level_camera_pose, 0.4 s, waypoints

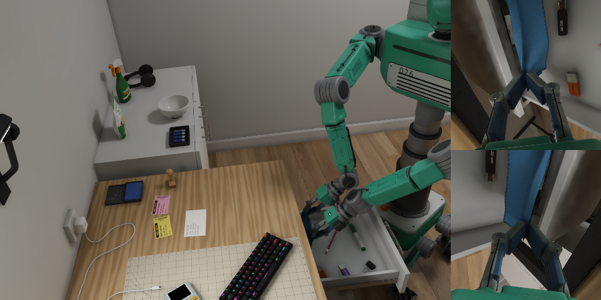R 224 1217 1159, -70 71 -5, -71 -70 -5, 3. L 232 1216 1035, -70 72 -5, 71 70 6, 3. Base. Camera 1351, -5 60 80, 100 9 0
R556804540430571495429430495003 L558804509430572495571570506003 B500500500

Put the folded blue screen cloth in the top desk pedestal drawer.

R556819539420560508441420505003 L553818508420560507559580495003
